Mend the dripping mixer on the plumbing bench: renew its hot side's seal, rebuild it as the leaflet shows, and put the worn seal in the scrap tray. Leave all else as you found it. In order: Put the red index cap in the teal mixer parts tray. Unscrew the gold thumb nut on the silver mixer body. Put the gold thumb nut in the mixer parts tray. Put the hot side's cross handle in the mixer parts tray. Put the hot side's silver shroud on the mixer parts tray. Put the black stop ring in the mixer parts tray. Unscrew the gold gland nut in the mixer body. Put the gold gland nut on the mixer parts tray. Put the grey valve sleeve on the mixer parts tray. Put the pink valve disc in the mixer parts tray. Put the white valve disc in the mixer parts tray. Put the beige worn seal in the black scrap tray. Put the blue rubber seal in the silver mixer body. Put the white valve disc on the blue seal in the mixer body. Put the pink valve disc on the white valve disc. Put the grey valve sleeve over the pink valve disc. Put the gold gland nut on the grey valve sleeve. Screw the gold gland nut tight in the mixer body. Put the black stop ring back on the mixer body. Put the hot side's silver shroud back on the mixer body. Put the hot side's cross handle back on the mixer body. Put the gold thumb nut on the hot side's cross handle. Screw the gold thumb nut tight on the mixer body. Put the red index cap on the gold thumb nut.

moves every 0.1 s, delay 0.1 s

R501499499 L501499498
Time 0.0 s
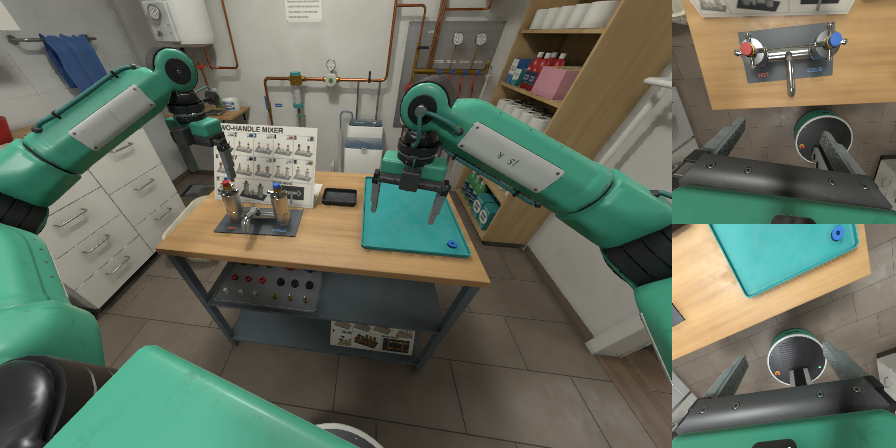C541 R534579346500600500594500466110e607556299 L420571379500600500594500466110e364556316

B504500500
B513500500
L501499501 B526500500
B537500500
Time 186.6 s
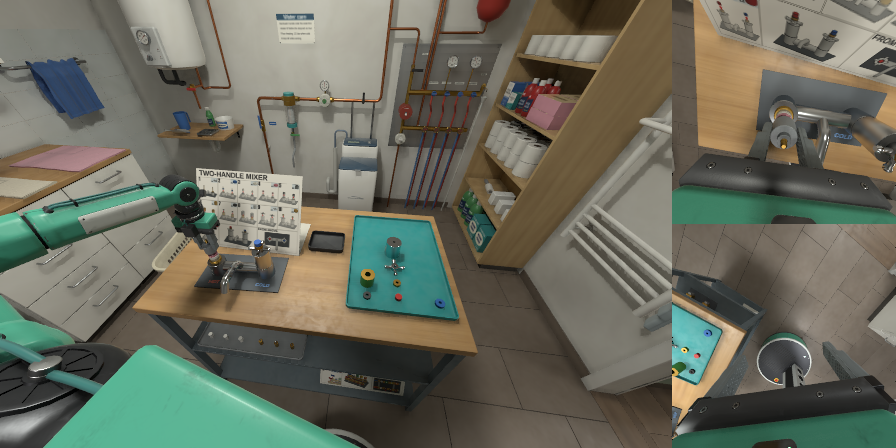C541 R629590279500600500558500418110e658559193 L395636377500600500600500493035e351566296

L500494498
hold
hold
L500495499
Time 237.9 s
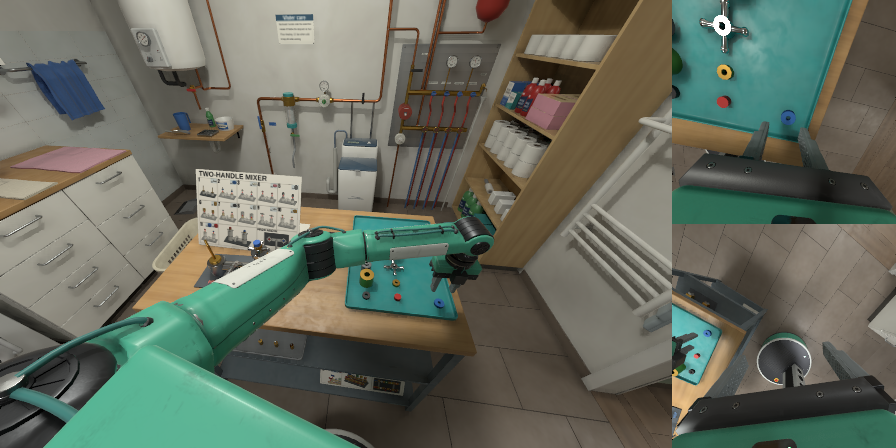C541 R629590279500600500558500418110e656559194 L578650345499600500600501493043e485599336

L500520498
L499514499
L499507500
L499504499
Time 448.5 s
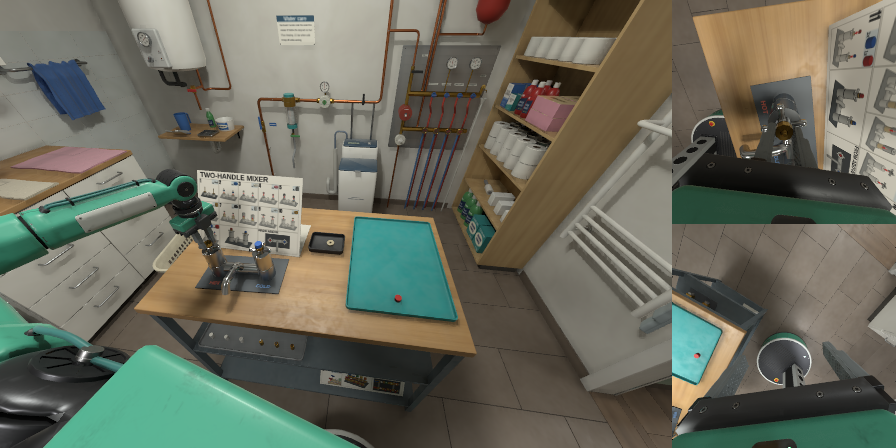C541 R629592279500600500558500418110e658559193 L395633377499600500549500587025e351568296

L500499499500548500500
L500499499500548500500
L500499499500548500500
L500499499500548500500
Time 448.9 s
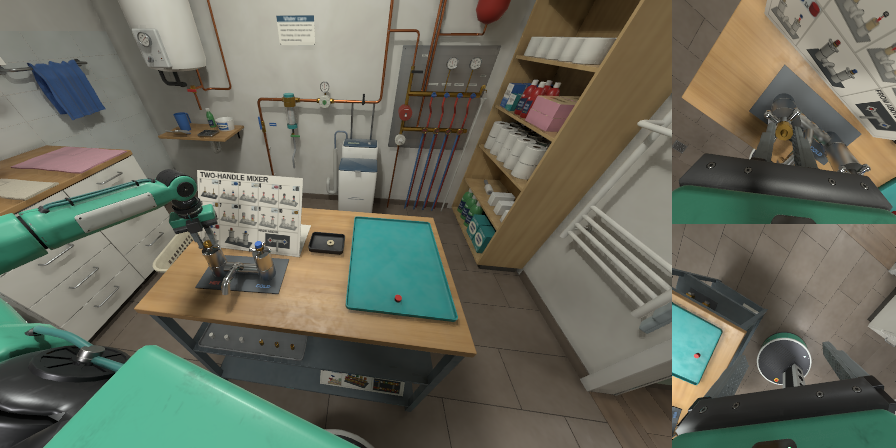C541 R629592279500600500558500418110e658559193 L395633377500600501594500534025e351567295

L500499499500548500500
L500499499500548500500
L500499499500548500500
L501499499500549500500
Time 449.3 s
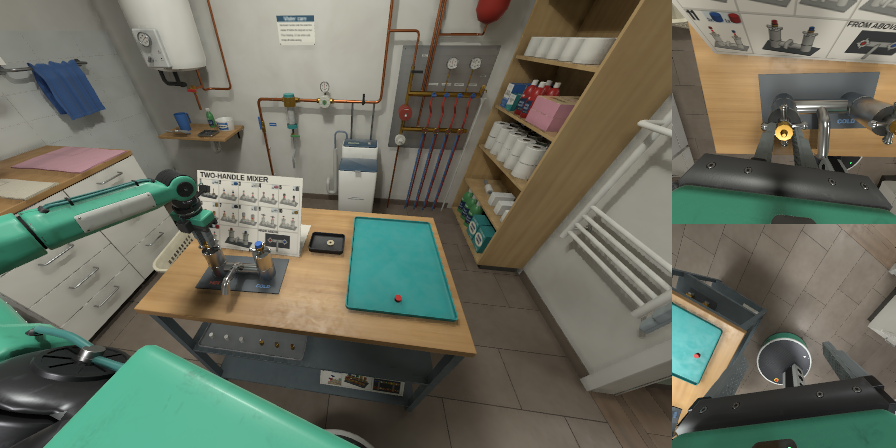C541 R629592279500600500558500418110e658559193 L394633377500600500594500465025e351567295

L501500499500549500500
L501500499500548500500
L501500499500548500500e501499502
Re500500502 L501500499500548500500
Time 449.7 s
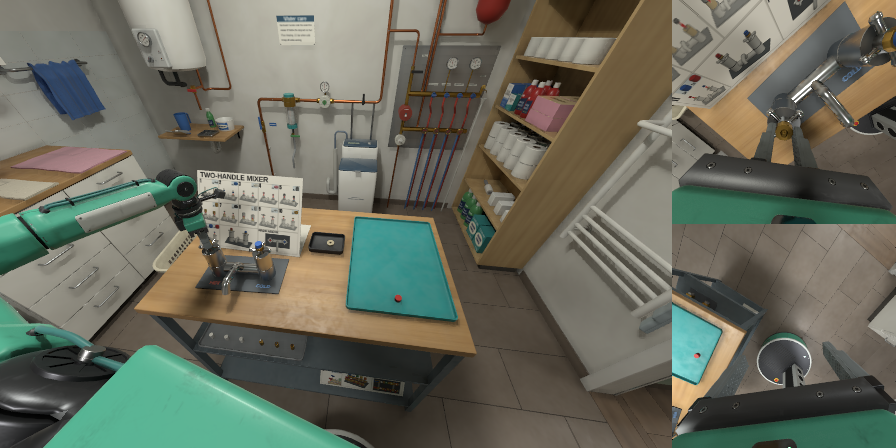C541 R629592279500600500558500418110e658559193 L394633377500600500547500412025e351568296

L501500499500548500500
L501500499500548500500
L501500499500548500500
L501500499500548500500
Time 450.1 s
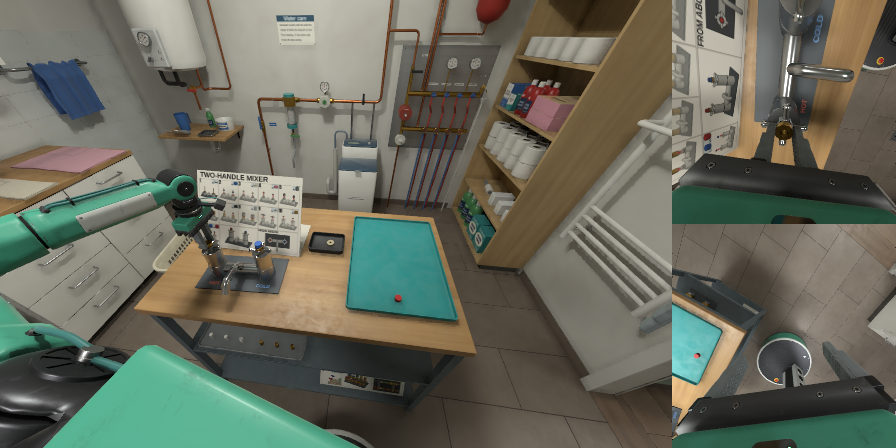C541 R629591279500600500558500418110e658559193 L394633377500600500478500402025e351568296

L501500498500549500500e500497501
L501500498500549499500
L501500498500548499500
L501500498500548500500
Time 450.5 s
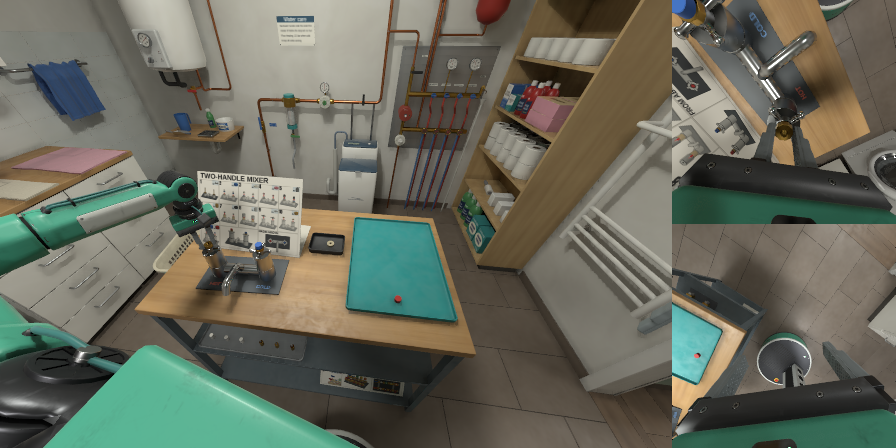C541 R629593279500600500558500418110e658559193 L395634377500600500419500441025e351568296

L501500499500548500500
L501500499500547500500
L501500499500538500504
L501500499500528500500
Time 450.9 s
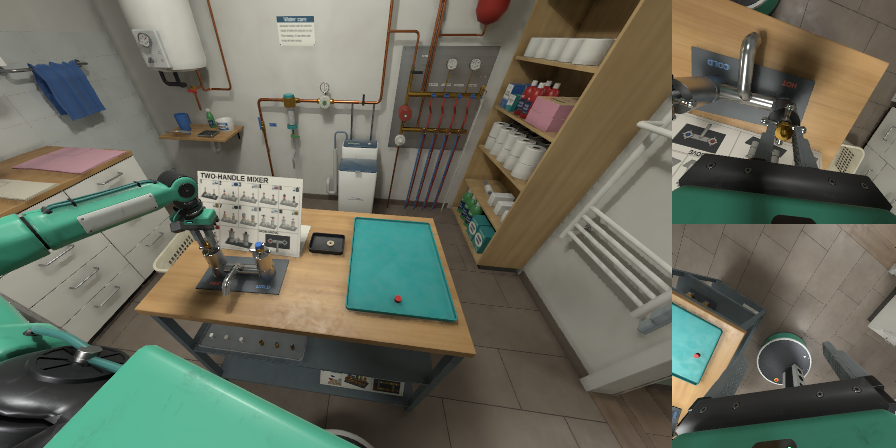C541 R629592279500600500558500418110e658559193 L395634377500600500400500506025e351568296

L501500498500515500500
hold
hold
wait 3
L501500499500500500515
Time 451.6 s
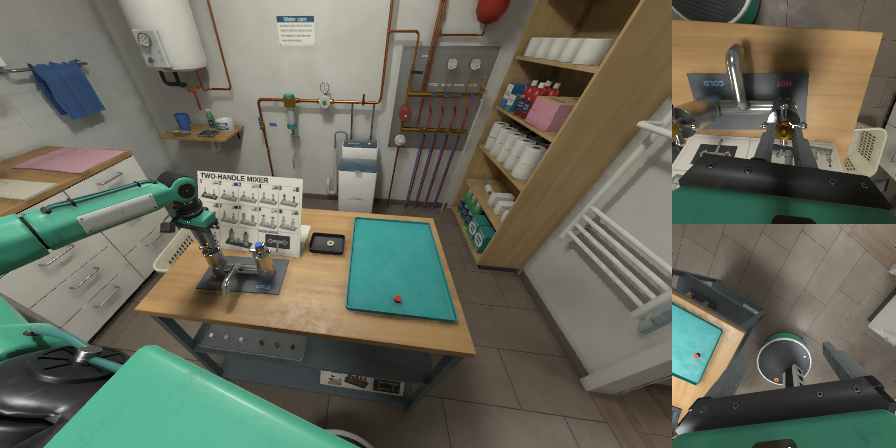C541 R629592279500600500558500418110e658559193 L395634377500600500403500525025e351568296

L501499499500500500513
hold
hold
L499499498500493500500
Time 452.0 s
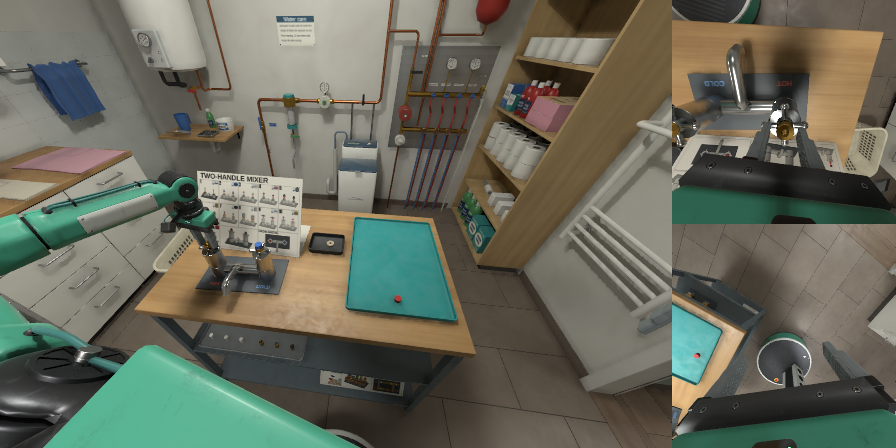C541 R629592279500600500558500418110e657559193 L395634377500600500403500525038e351568296

L499499498500483500500
L500499499500469500500
L500499499500456500500
L500499499500448500500
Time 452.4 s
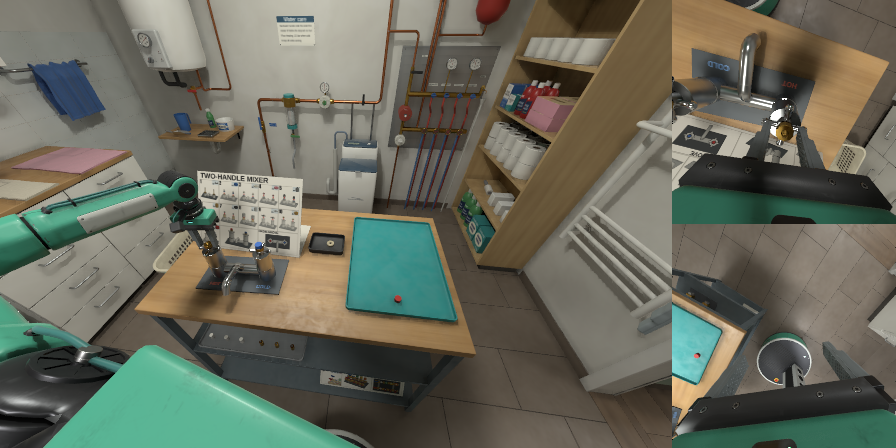C541 R629592279500600500558500418110e657559193 L395634377500600500400500492038e351568296

L500499499500445500500
L500498499501445500500
L500498499501445500500
L500499499500445500500
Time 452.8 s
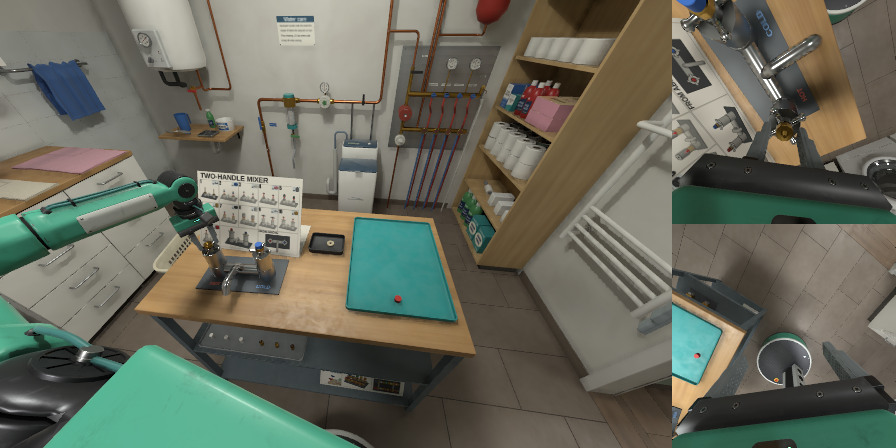C541 R629592279500600500558500418110e657559193 L395634377500600500437500422038e351568296

L500500499500445500500
L500500499500445500500
L500499498500445500500
L500499498500445500500
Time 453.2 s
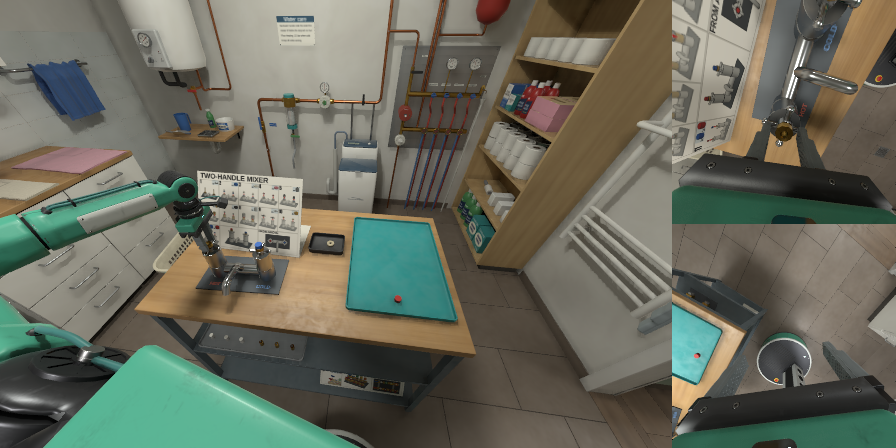C541 R629592279500600500558500418110e657559193 L395634377500600500514500401038e351568296

L500499499500445500500
L500499499500445500500
L500499499500445500500
L500499499500445500500
